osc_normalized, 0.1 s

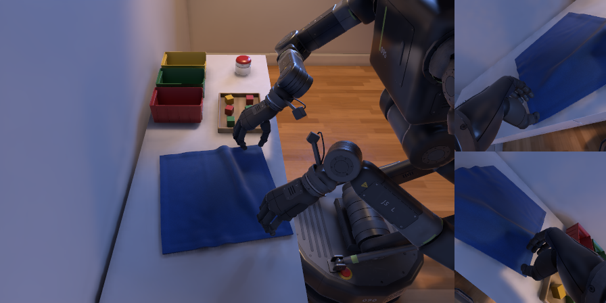R 410 -11 38, 0 0 -100, 98 18 0, 34, tips 15 22 125, 21 71 125, 4 71 125, -12 72 122, -27 74 109. L 362 246 37, 0 0 -100, -98 -18 0, 34, tips 15 -23 124, 21 -71 125, 4 -71 125, -12 -72 122, -27 -74 109. Camera 489 680 689, 0 -71 -70, -100 0 1

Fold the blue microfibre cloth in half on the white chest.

[-0.010, -0.003, -0.026, 0.000, 0.000, 0.000, 0.29, 0.000, 0.000, 0.000, 0.000, 0.000, 0.000, 0.000, 0.000, 0.000, 0.000, 0.000, 0.000, 0.000, 0.000, 0.000, -0.002, 0.002, -0.033, 0.000, 0.000, 0.000, 0.30, 0.000, 0.000, 0.000, 0.000, 0.000, 0.000, 0.000, 0.000, 0.000, 0.000, 0.000, 0.000, 0.000, 0.000, 0.000]
